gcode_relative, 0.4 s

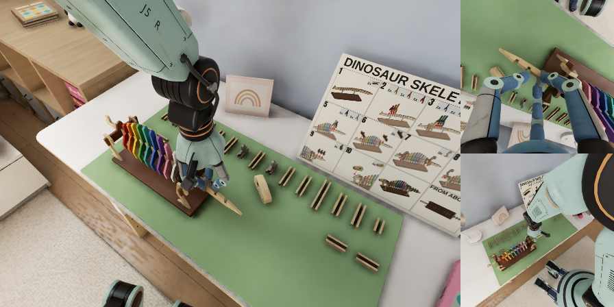R 350 -117 131, -1 -6 -100, 35 94 -6, 19, tips 0 -23 147, 13 7 148, -12 7 148. Base. Camera 69 -253 600, 60 18 -78, 29 -96 0

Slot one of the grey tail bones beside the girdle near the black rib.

G91 G1 X0.1 Y0.0 Z-4.0 A0.0 B0.0 C0.0 S3.7
